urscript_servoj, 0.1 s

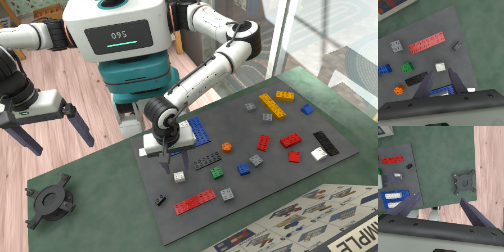R joints 121 29 -102 81 -64 97 -129, 495 -154 237, 0 0 -100, 0 -100 0, 128. L joints 99 26 -101 84 99 -84 59, 513 117 63, -1 0 -100, 4 -100 0, 47. Torso joints 347. Base. Camera 895 177 718, -64 0 -77, 13 99 -10
servoj([2.1055, 0.5051, -1.7889, 1.4202, -1.1206, 1.6905, -2.2493]) # right
rq_move(0) # right
servoj([1.7228, 0.4458, -1.7641, 1.4588, 1.7332, -1.4634, 1.0332]) # left
rq_move(160) # left
set_torso([0.347])
set_base([0.000, 0.000, 0.0000])

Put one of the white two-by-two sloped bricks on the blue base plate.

servoj([2.1047, 0.5057, -1.7889, 1.4209, -1.1205, 1.6898, -2.2495]) # right
servoj([1.7096, 0.4316, -1.7709, 1.4263, 1.7211, -1.4531, 1.0750]) # left
set_base([0.000, 0.000, 0.0001])
